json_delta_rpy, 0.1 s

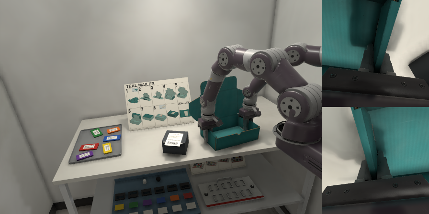R 492 36 27, -1 0 -100, -5 100 0, 13. L 481 286 25, -1 0 -100, -4 100 0, 13. Base. Camera -391 717 659, 89 -19 -41, -25 -96 -9

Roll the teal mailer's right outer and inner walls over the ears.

{"right": {"position": {"x": -0.2, "y": -0.1, "z": -1.9}, "rotation": {"roll": 0.0, "pitch": 0.0, "yaw": -0.1}, "grip": 0.10}, "left": {"position": {"x": -0.7, "y": 0.0, "z": -2.4}, "grip": 0.10}}
